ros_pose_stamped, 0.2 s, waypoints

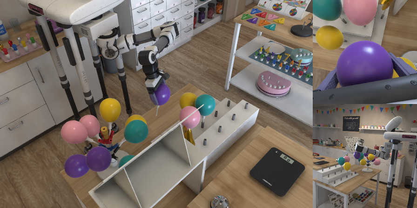R 680 -82 1095, 25 8 -96, 27 -96 -1, 105. Base. Camera 1327 -838 2004, -48 53 -70, 77 63 -5
pose: {position: {x: 0.6805, y: -0.0825, z: 1.0950}, orientation: {x: -0.982, y: -0.134, z: -0.131, w: 0.024}}
gripper: {position: 0.1053}
base: {forward: 0.0000, left: 0.0000, turn_left: 0.000}

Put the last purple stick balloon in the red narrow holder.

pose: {position: {x: 0.6601, y: -0.1172, z: 1.1323}, orientation: {x: -0.992, y: -0.095, z: -0.082, w: 0.013}}
gripper: {position: 0.0997}
base: {forward: -0.0001, left: 0.0001, turn_left: 0.000}
